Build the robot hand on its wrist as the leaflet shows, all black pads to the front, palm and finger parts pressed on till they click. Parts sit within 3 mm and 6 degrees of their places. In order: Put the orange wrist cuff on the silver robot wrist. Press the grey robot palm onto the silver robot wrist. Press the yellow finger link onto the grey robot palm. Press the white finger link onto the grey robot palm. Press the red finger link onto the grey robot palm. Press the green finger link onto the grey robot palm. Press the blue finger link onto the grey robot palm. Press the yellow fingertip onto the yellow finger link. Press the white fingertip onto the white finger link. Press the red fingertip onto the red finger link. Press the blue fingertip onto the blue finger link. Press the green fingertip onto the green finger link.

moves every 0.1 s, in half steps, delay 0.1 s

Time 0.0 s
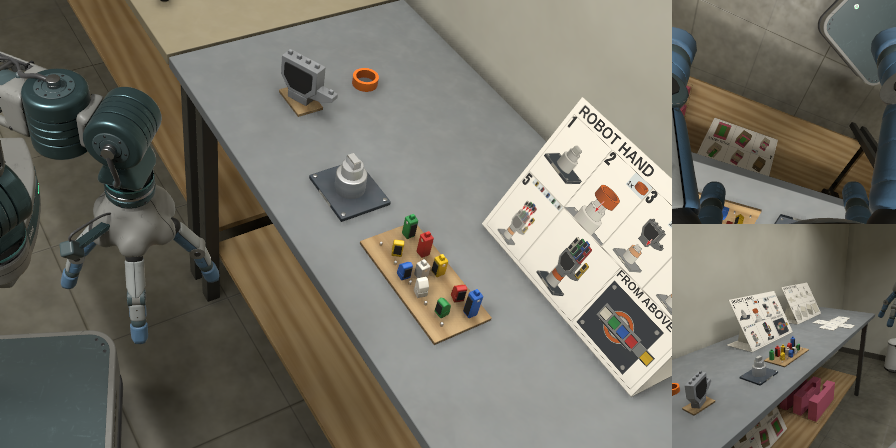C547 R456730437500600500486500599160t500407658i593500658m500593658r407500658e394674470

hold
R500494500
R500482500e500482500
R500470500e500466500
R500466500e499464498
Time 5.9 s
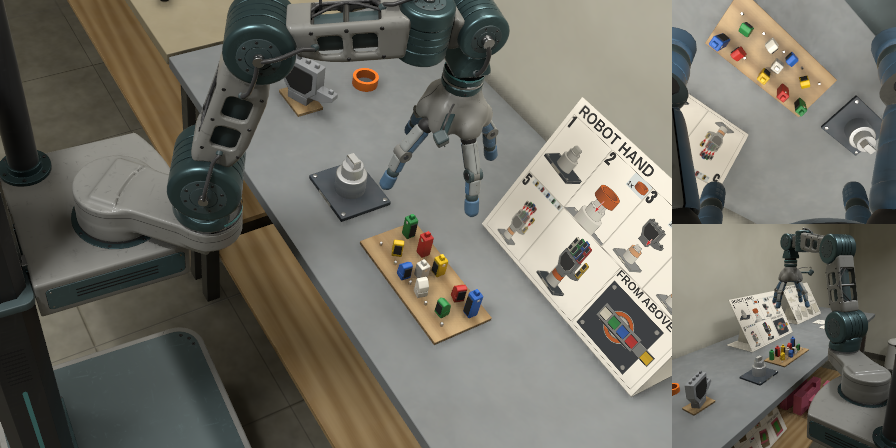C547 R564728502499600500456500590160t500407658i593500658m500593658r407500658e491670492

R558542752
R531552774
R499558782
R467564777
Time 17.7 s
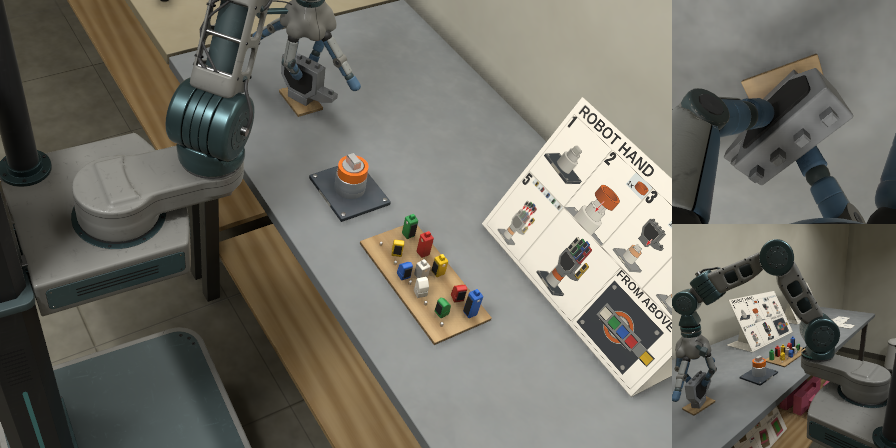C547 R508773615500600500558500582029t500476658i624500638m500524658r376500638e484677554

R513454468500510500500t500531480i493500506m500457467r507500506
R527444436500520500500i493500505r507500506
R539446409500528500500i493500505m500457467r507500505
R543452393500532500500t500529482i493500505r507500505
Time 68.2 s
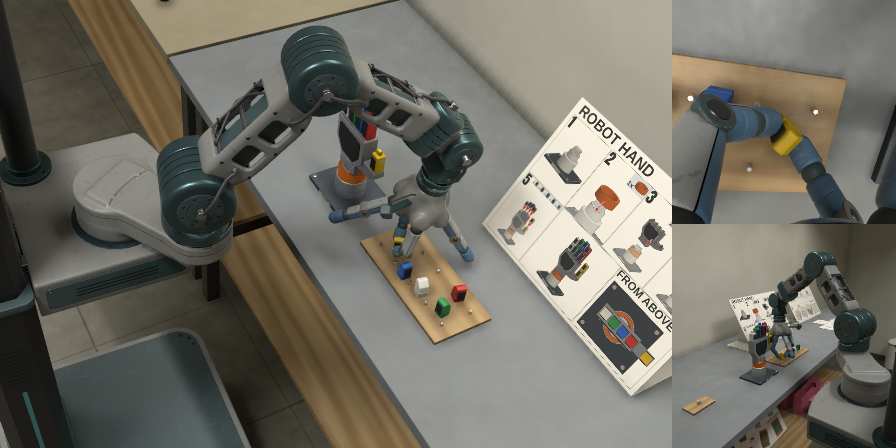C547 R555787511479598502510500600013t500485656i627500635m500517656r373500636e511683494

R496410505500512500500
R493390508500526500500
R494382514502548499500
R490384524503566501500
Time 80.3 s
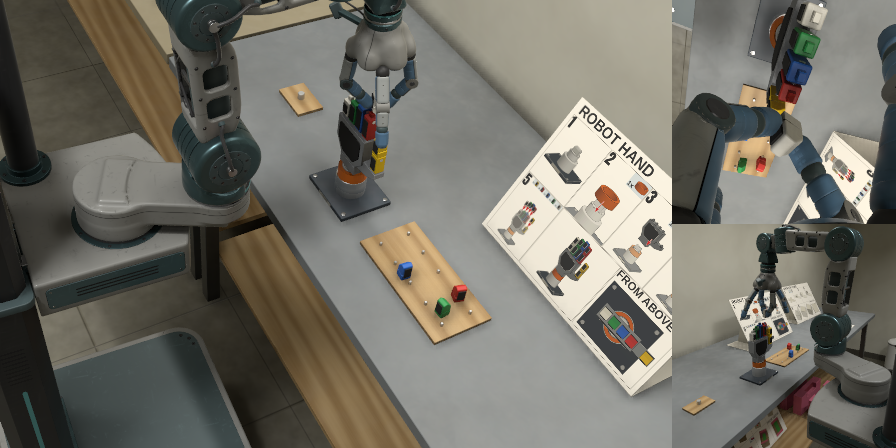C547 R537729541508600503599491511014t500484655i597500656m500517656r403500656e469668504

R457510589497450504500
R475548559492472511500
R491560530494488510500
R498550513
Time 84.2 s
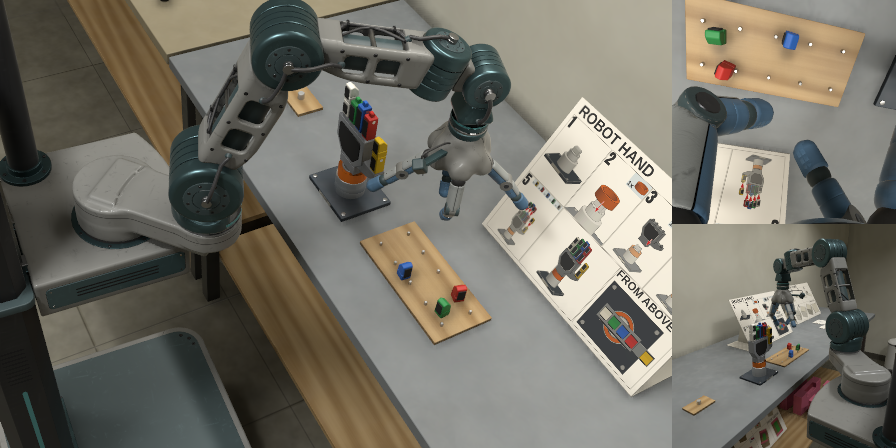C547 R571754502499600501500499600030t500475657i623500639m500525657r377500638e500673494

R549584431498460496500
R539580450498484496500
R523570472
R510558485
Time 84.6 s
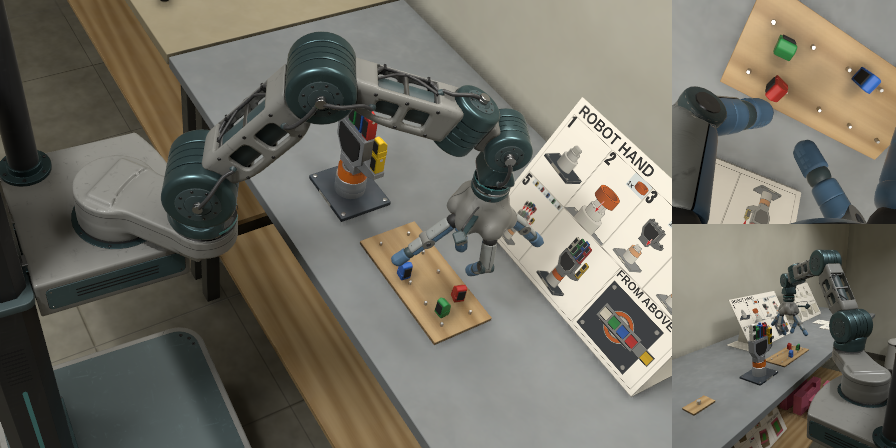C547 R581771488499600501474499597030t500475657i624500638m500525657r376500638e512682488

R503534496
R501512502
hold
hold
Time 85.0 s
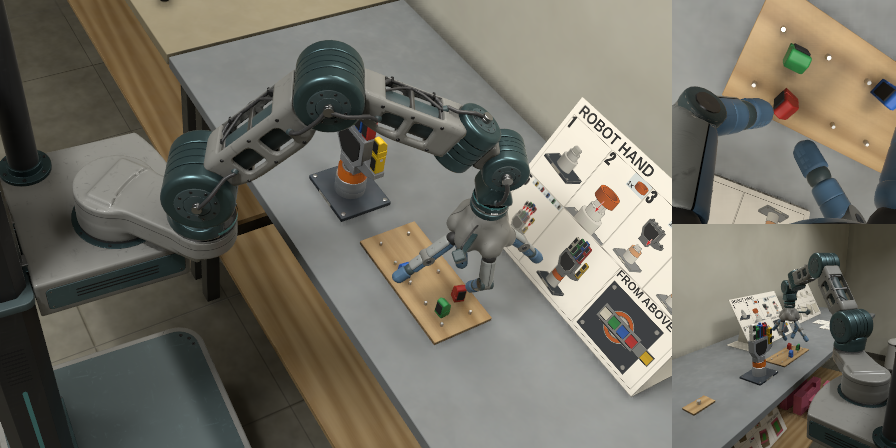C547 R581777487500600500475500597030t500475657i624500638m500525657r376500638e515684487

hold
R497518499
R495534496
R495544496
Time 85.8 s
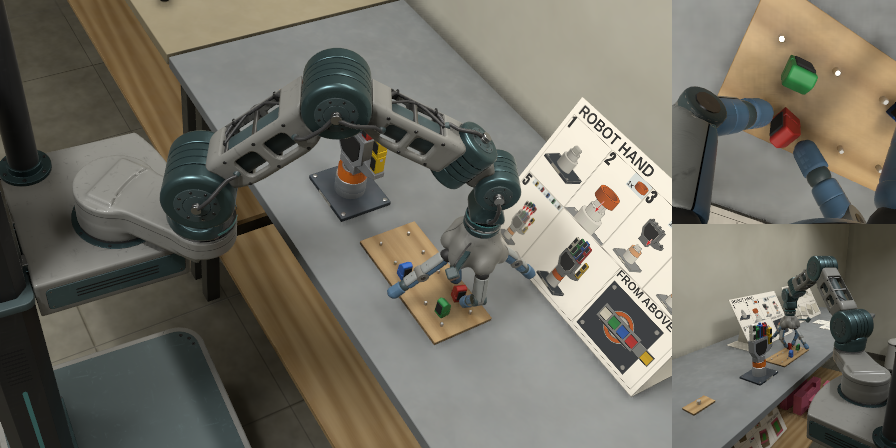C547 R581788486500600500475500597030t500475657i624500638m500525657r376500638e518687487

hold
hold
R500502500t500506500m500495500
R499502498t500505499m500496499
Rt500512494i498500502m500481491r504500503
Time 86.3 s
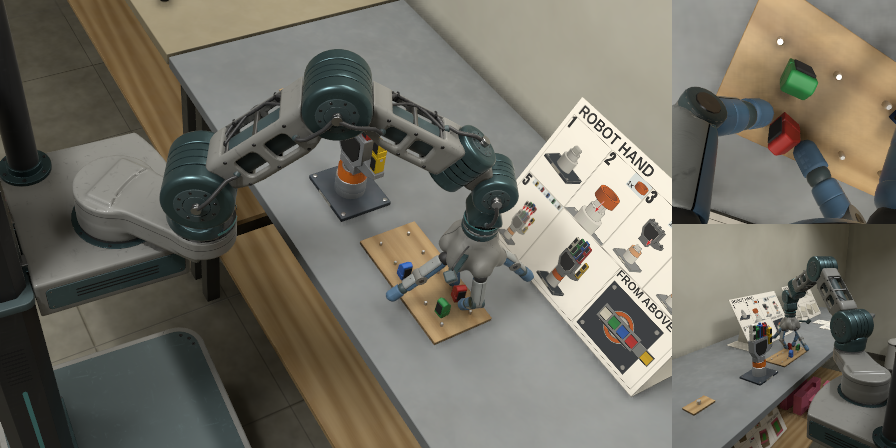C547 R580789486500600500475500597028t500477657i624500638m500524657r376500638e518688487

R497498499t500504500i500500499m500496500r499500500
Rt500499501m500501501
R498492501t500510495i499500501m500484492r502500502
R499472503t500522486i495500504m500467477r507500506e486492496
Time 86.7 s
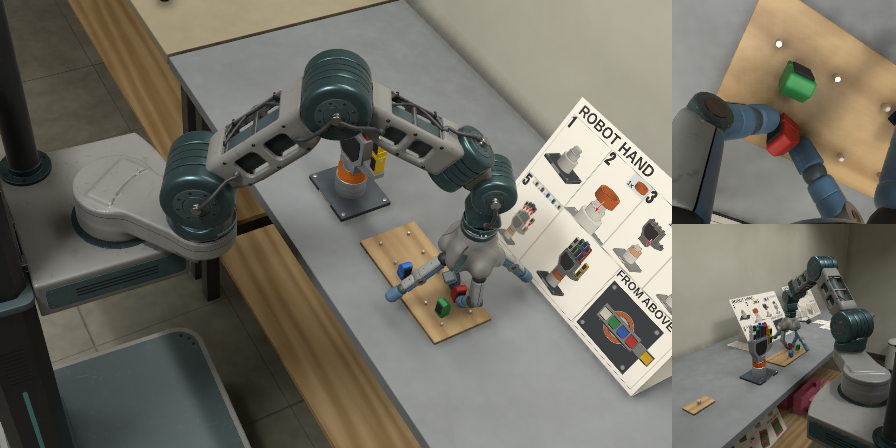C547 R580789486500600500475500597019t500481657i624500638m500519657r376500638e518687487

R496446509t500526482i493500506m500461469
R485414522i493500506r507500505
R472396537t500525484i493500505m500461469r507500505
R460394553i493500505r507500505
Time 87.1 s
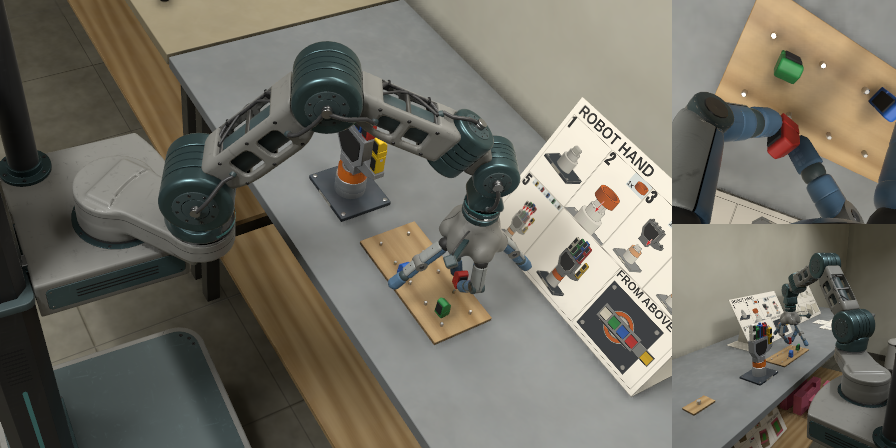C547 R579779488500600500475500597013t500484654i618500644m500517655r383500644e513683487

R453402564500504500500i493500505r507500505
R447412574501528502500i493500505r507500505
R442418579502552504500i493500505r507500504
R441424580502568504500t500524484r507500504
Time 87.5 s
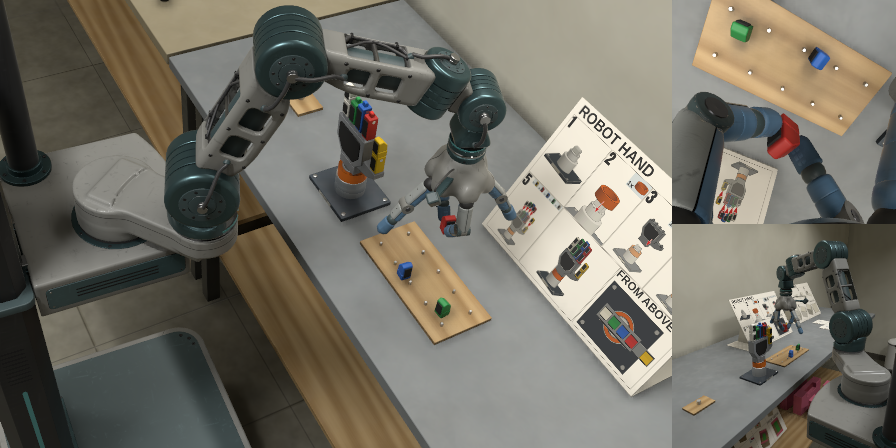C547 R569758501501600500483500599013t500484654i609500650m500517655r392500650e499674492

R437428581502574504500i498500501
R435432582503576501500i503500498r506500503
R435436582503576501500
R435442582503576501500i499500500e451492519
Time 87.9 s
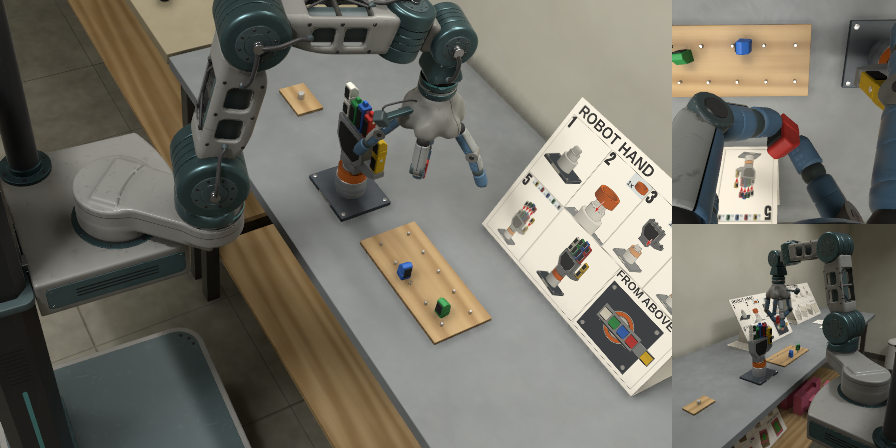C547 R556742517502600501534498594013t500484654i606500652m500517655r398500654e486669498

R435448582503574501500i499500501m500461468r502500501
R438462579503568501500i498500501
R446478572503558501500i498500501
R464504551501536502500i499500500r501500500
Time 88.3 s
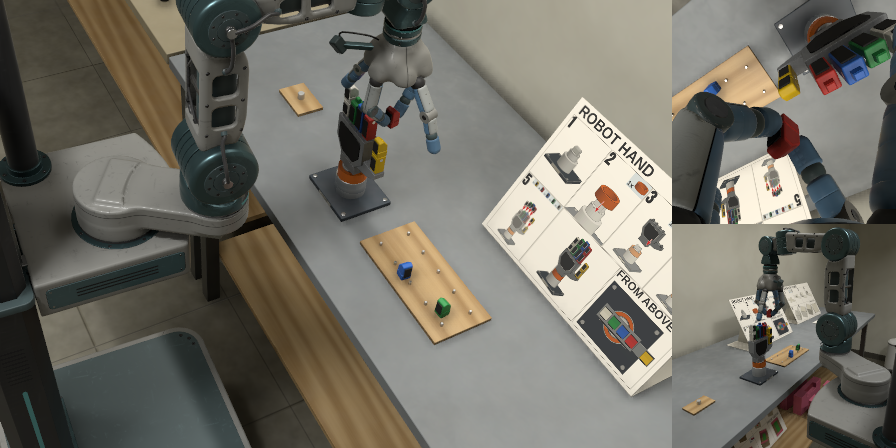C547 R541731536504600502580496559013t500484654i606500652m500517655r402500656e474667503

R479524529501516502500i498500501
R492522511t500524485i497500502
hold
hold
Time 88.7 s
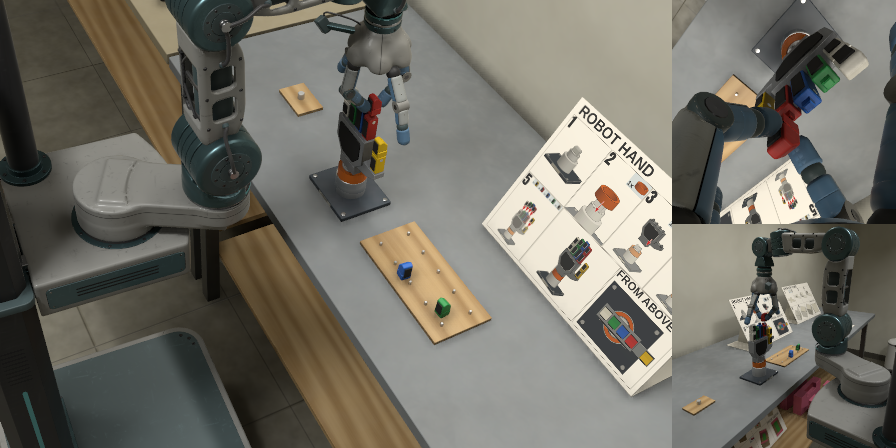C547 R537734541503600501587497549013t500484654i604500653m500517655r403500656e473667504

Ri500500499
R500500500
R499500503
R499502507i496500502
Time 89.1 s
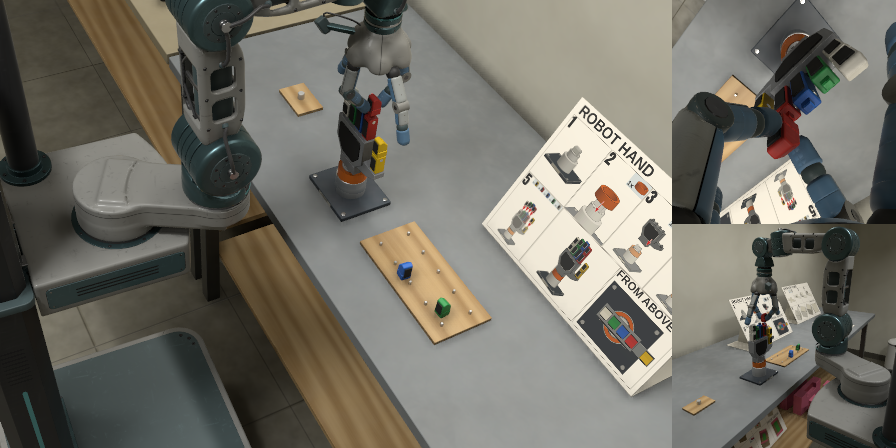C547 R537734542503600502587497550013t500484655i602500654m500517655r403500656e473667504

R498504510
R499506507
R499510503
R498516501501502497500
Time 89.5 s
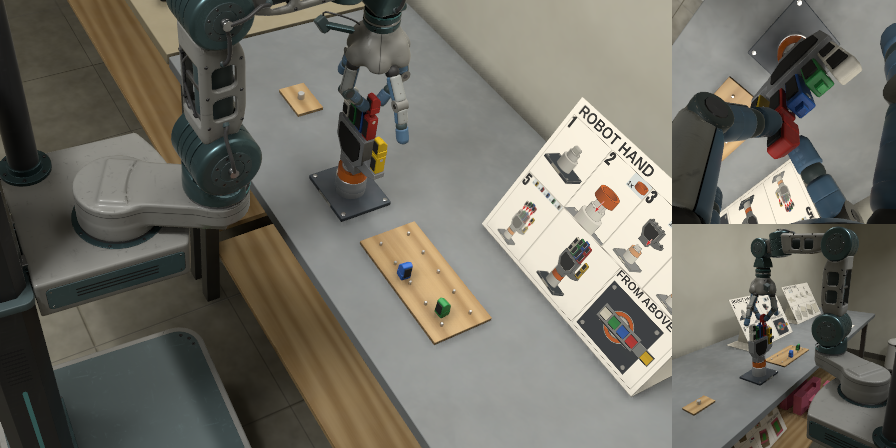C547 R537735543503600502587497550013t500484655i599500655m500517655r403500656e473667505

R499518503500500496500
R499518503
R501518502
R501514502500500500500
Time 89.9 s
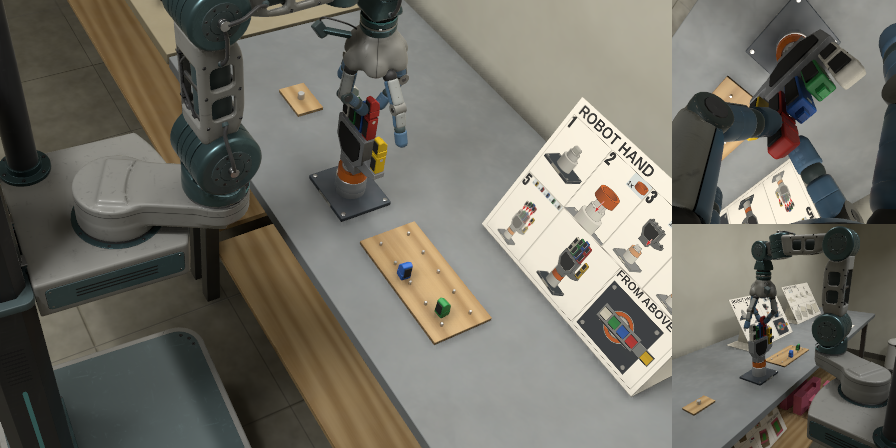C547 R537737543505600502587495549013t500484655i598500656m500517655r403500656e472667504

hold
hold
R501506502t500513493m500478486
R499502503t500501500m500501500
R499500503t500498500m500502500
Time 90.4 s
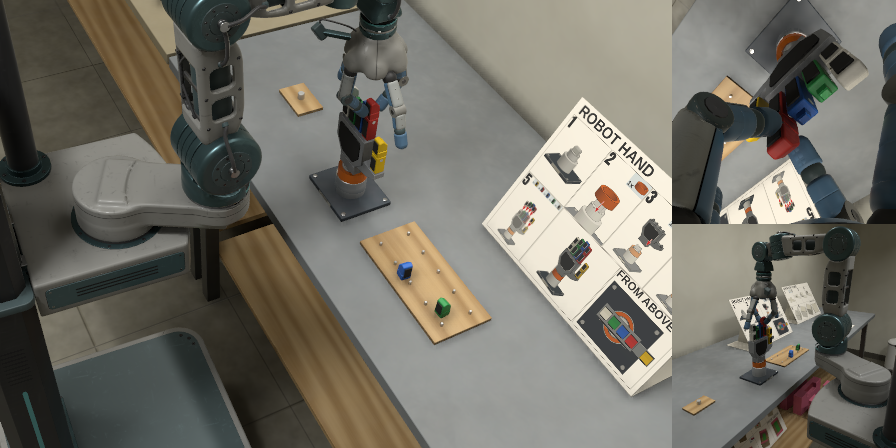C547 R537737543505600502587494549014t500484655i598500656m500517655r403500656e472668504

R501492502t500497500m500502500
R506466494500498500500
R514448479500492500500i502500499m500501500r498500499
R525480446501466502500
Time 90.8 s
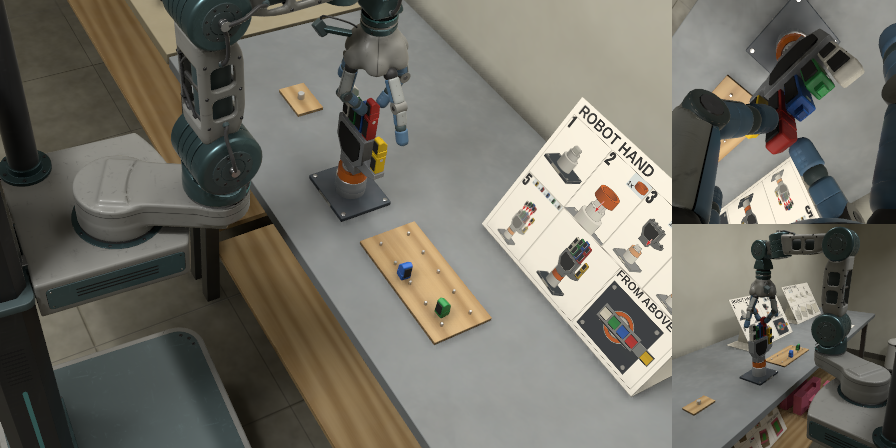C547 R538733542505600502586494550020t500480655i598500656m500520655r403500656e472668504

R537530417499438503500t500499501i508500495m500502501r491500496
R539566407497424504500t500497502i515500491m500503501r483500490
R533580414496422502500t500496502i517500489m500504501r483500489
R534584423498422501500i516500489m500503501r486500490
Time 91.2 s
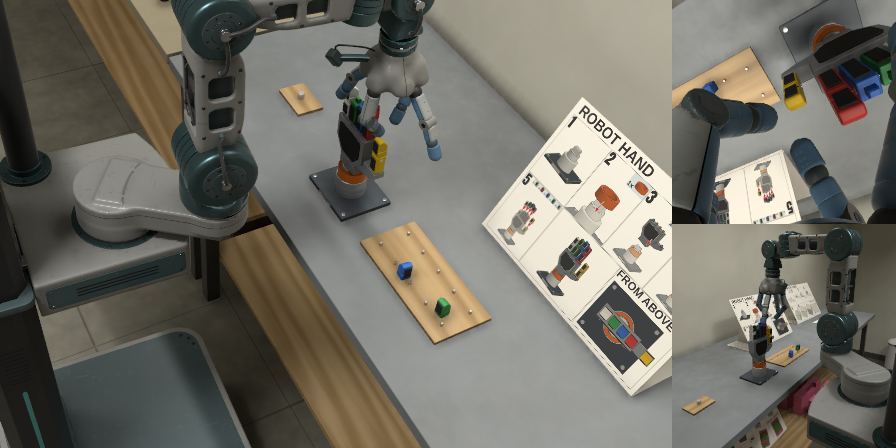C547 R544738528503600503562496578023t500479656i606500651m500521656r394500652e476667499

R536584427498422501500t500498501m500502501r490500492
R534590427497422499500i507500494r493500495
R530596429497422499500t500499500r495500496
R527592431496426497500m500501500
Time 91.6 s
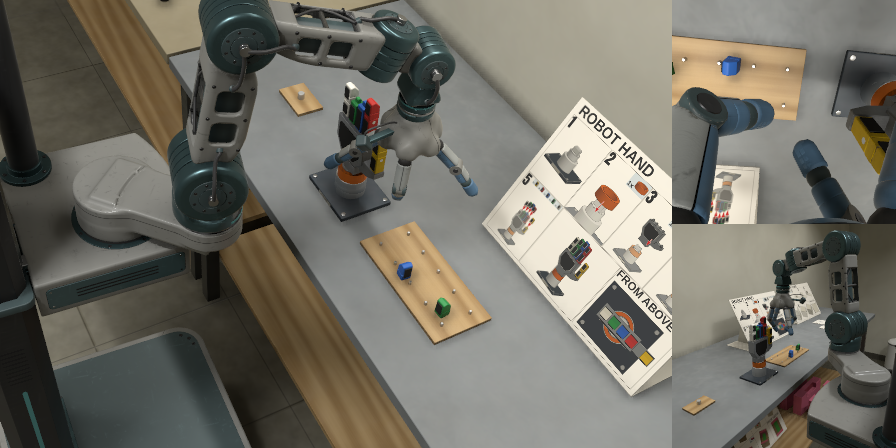C547 R552758511500600502502498600030t500476658i622500640m500524657r378500640e488670493

R525584437496434497500i502500499
R517568452496450497500r499500499
R509554470496466497500
R504532486499482498500
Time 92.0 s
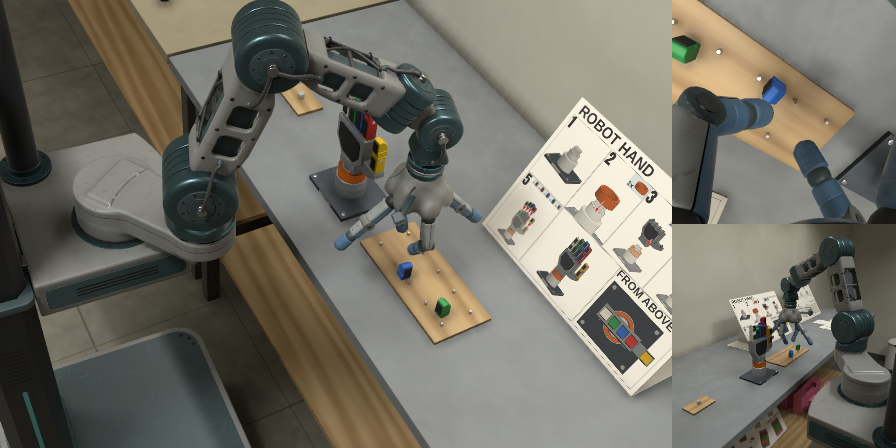C547 R557775499499600500460499592031t500475657i624500638m500525657r376500638e496673489

R501510497499494498500
hold
R499500503
hold
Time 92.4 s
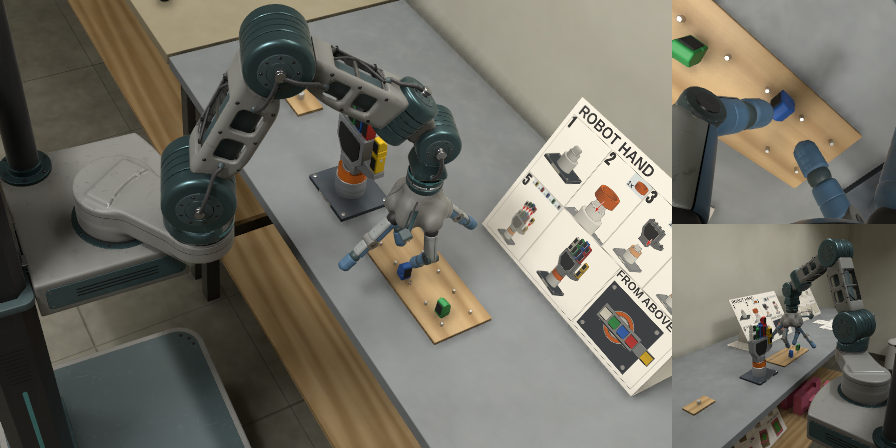C547 R557777498500600500455500589031t500475657i624500638m500525657r376500638e497673489

R502510499500502500500
R503524496500506500500
R503538496500506500500
R502542499500504500500
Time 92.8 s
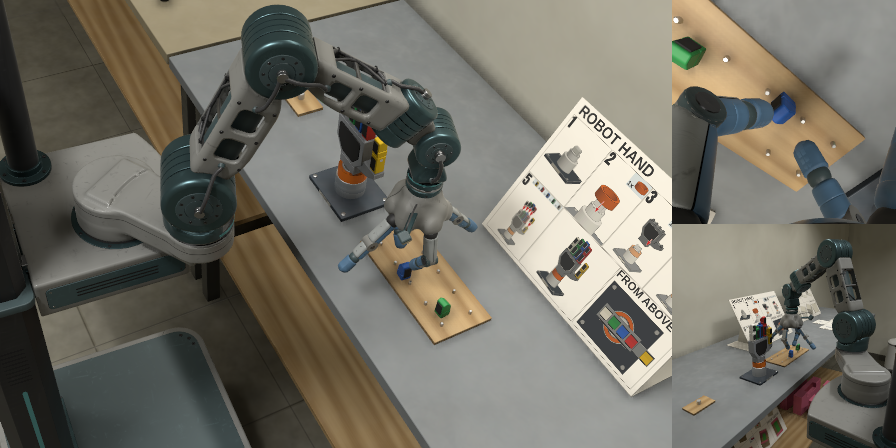C547 R557780498500600500457500590031t500475657i624500638m500525657r376500638e498674489

R500538500
R500530500
R500520500
R500510500
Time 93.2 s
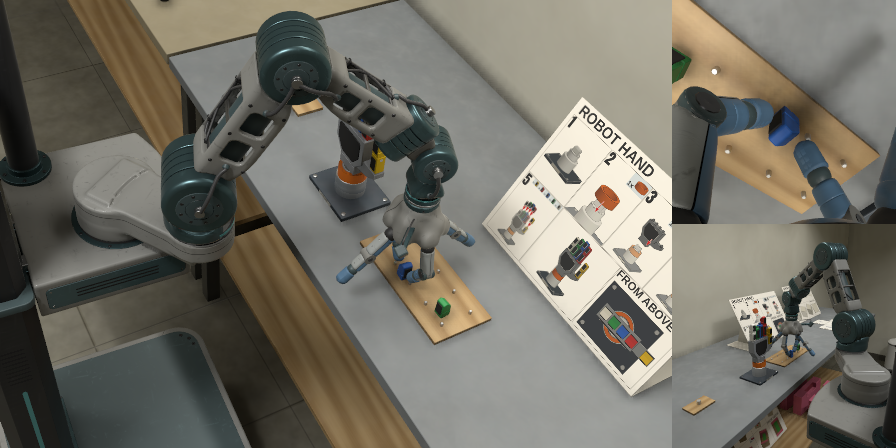C547 R557788497500600500458500591031t500475657i624500638m500525657r376500638e503676490

hold
hold
Rt500505500m500495500
R501500497m500495499
Rt500512494i498500502m500481491r502500502
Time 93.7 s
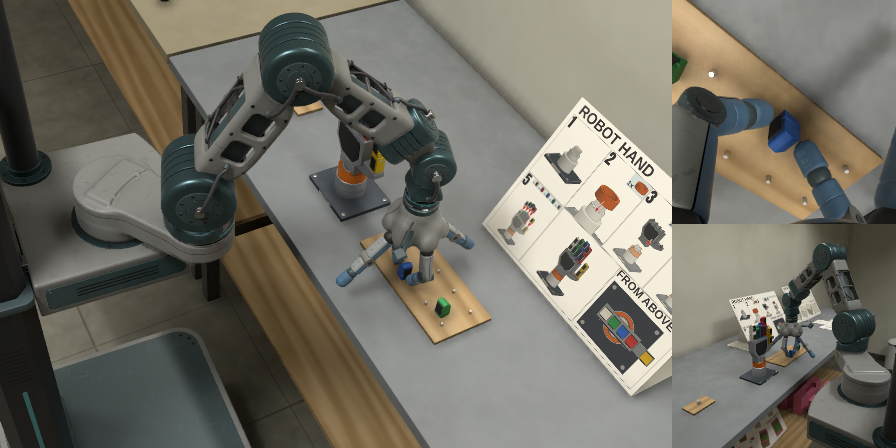C547 R557789497500600500458500591026t500478657i624500638m500523657r376500638e503677490

Rt500504500i500500499m500496500r500500499
R500498500t500499501m500501501
R500492500t500511495i498500501m500484492r501500501
R499470498t500522486i495500505m500467477r505500504
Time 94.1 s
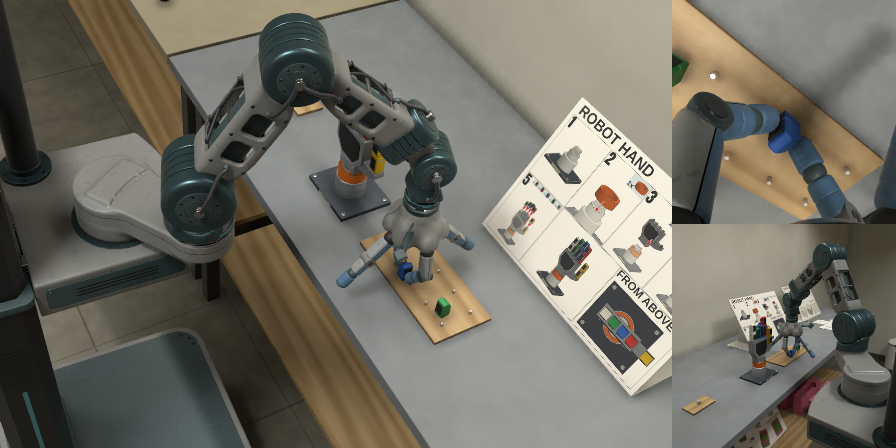C547 R557789497500600500458500591019t500481657i624500638m500519657r376500638e503677490

R498444501500502500500t500527481i493500506m500461468r507500506
R493414513500514500500t500525483i493500505m500462469r507500506
R489394526501532502500i493500505m500461469r507500505
R483382536501550502500t500525484i493500505r507500505
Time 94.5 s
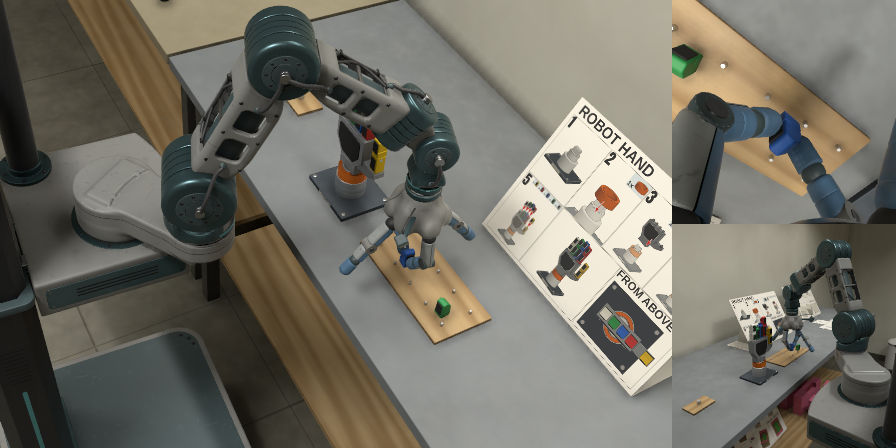C547 R557775499500600500465500594013t500484655i616500645m500517655r383500644e493672490

R478380544501562502500i493500505r507500505e441480509
R472386558501570502500i493500505r507500505
R468394572503572501500i493500504r507500505
R465402582504570498500i493500504
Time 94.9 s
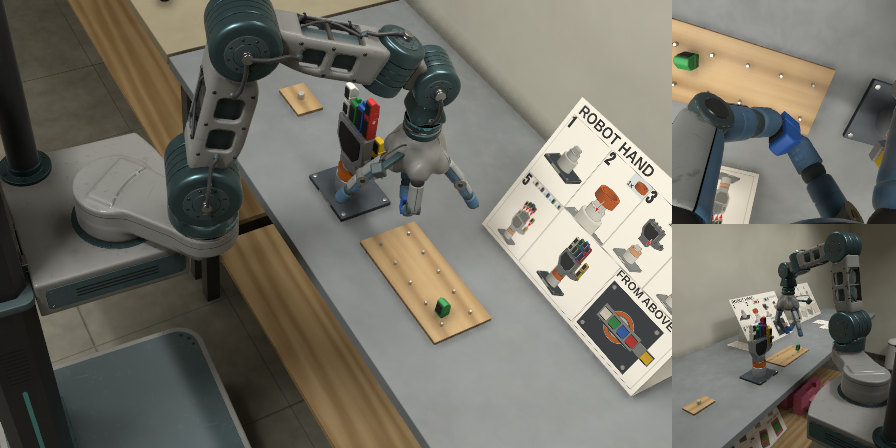C547 R552750509501600501510499599013t500484655i608500650m500517655r392500651e481668493

R461406584505570497500i493500504r502500501
R461410589508570494500i493500503r498500498
R462414595510570493500
R460422603508570498500i496500502r502500501
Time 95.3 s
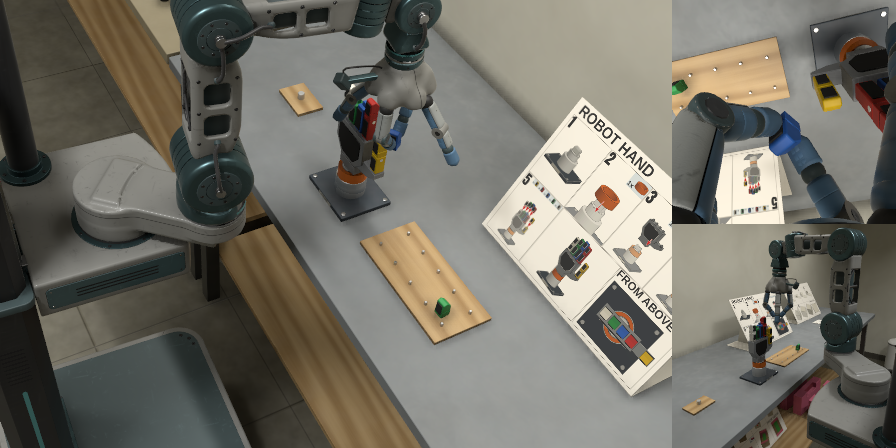C547 R545733524506600503552495585013t500484655i601500654m500517655r395500652e473667497

R458436600506566506500r506500503
R467484579501548511500
R477534551497528511500
R488556524496512509500t500524484m500461468r505500502
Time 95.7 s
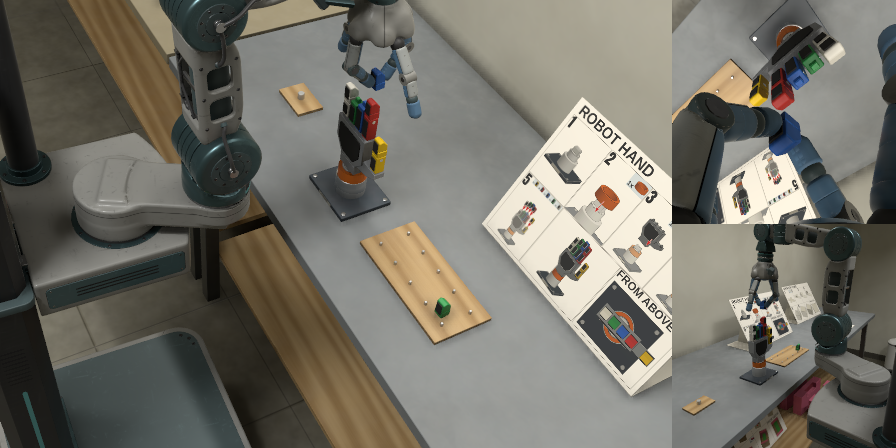C547 R537721543506600503584493554013t500484655i597500656m500517655r398500654e472668504

R496552509
R498530501
R499518498
hold
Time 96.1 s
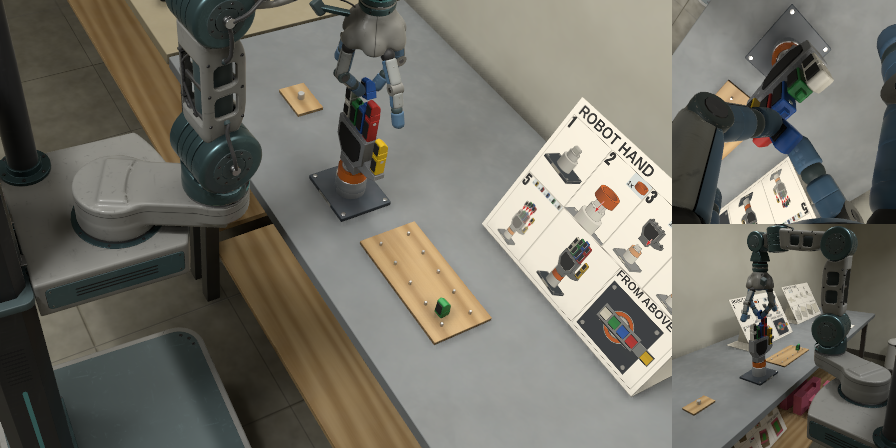C547 R535730546502600501587497549012t500485654i597500656m500516655r402500655e473667506

Rm500464471
hold
R504500500504500500500
R503502501511498503500
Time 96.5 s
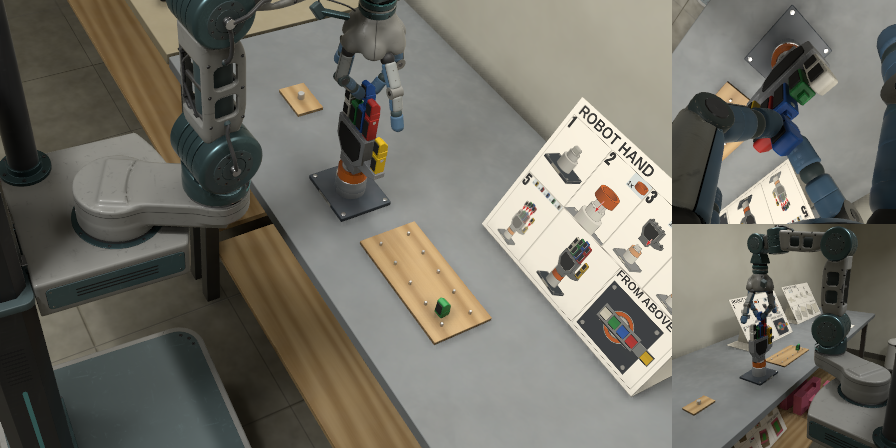C547 R535731547502600501587497549010t500485654i597500656m500514654r403500655e473667505

R501502497517498507500
R501504497522498511500
R499506498524500512500
R499508498518500508500
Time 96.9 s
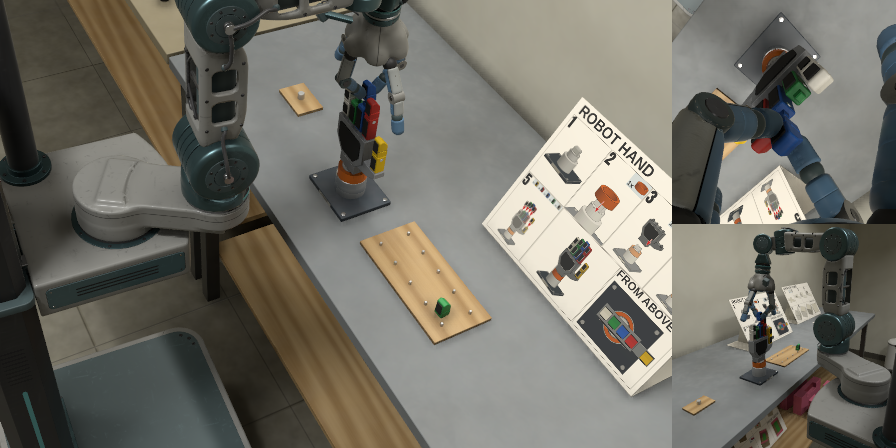C547 R535731547499599511587496550010t500485654i597500656m500514654r403500656e477667503

hold
R500502500504500503500
hold
hold
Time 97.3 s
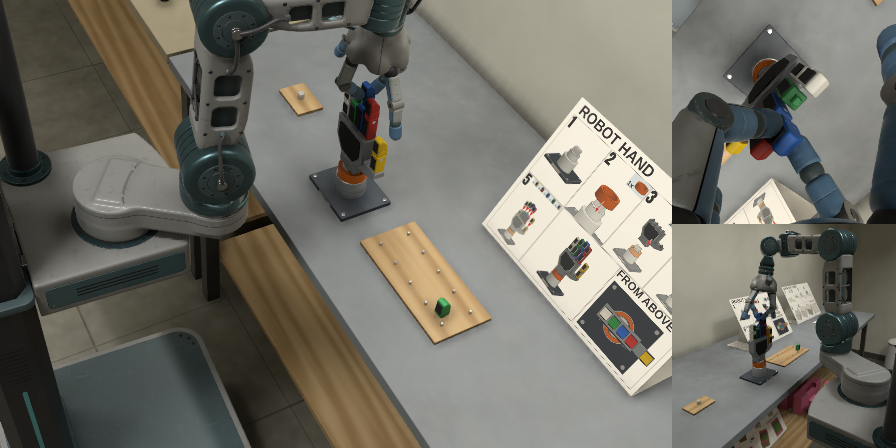C547 R535732547495598519587495549010t500485654i597500656m500514654r403500656e480668502

hold
R496502502
R496504502
R496506502
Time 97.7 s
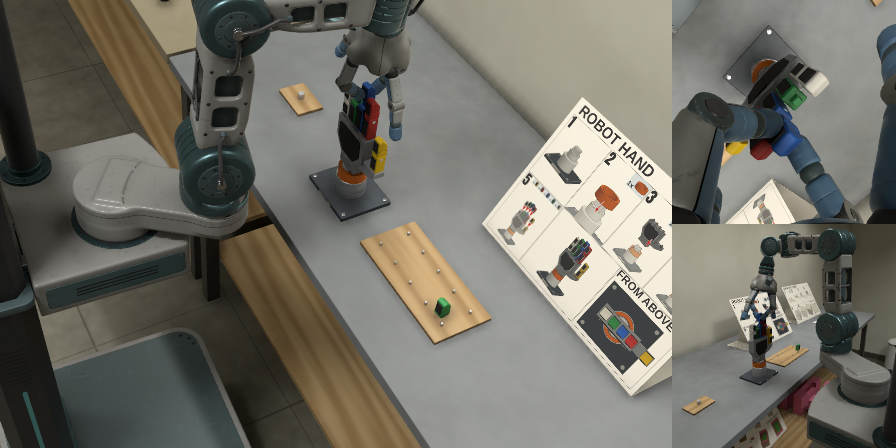C547 R535732547495598520587495549010t500485654i597500656m500514654r403500656e480668502

R496508502
R499514503498500501500
R500516500496500502500
R500518500
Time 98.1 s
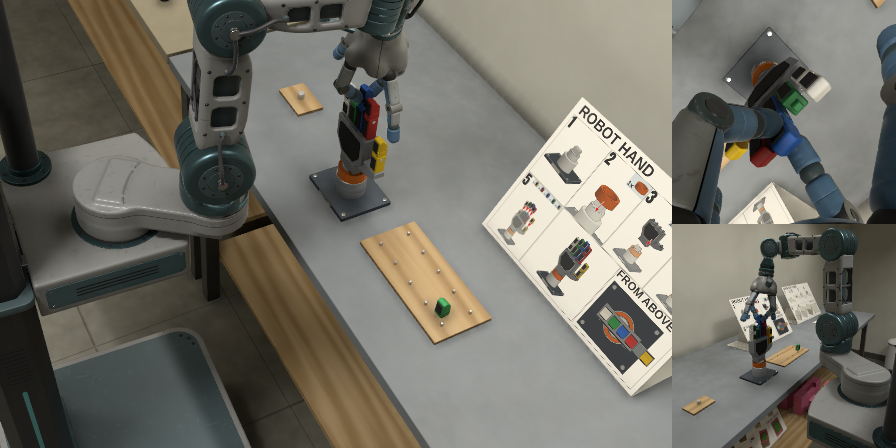C547 R534735547494598519587496549010t500485654i597500656m500514654r403500656e479668502

R500518500
R500512500
R502512499
hold
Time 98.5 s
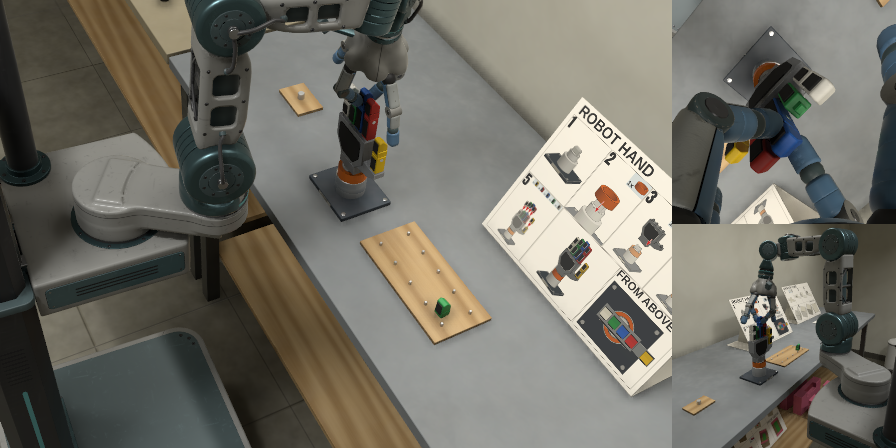C547 R534736547494598519587496549010t500485654i597500656m500514654r403500656e479668502

hold
R500508500t500519489m500471480
R500506500t500507497m500489495
R501504502t500499500m500501500
R503498501t500497500m500502500
